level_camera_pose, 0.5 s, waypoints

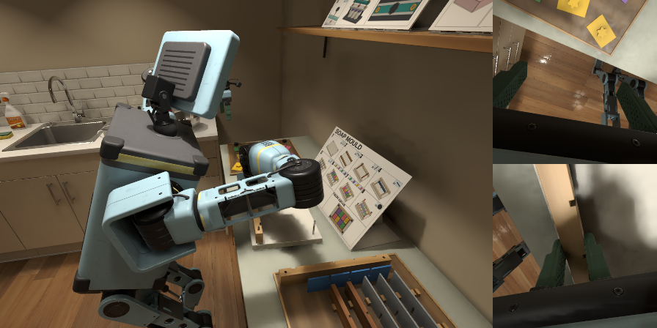R 0 606 774, 0 100 0, 100 0 9, 24. L -122 394 1203, 0 100 0, 33 0 -94, 110. Base. Camera 674, -2 49 87, 100 4 0
R500652444500600500600500509024 L470598551500600500533500406110 B500500500

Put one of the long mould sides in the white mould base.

R500652444500600500600500509034
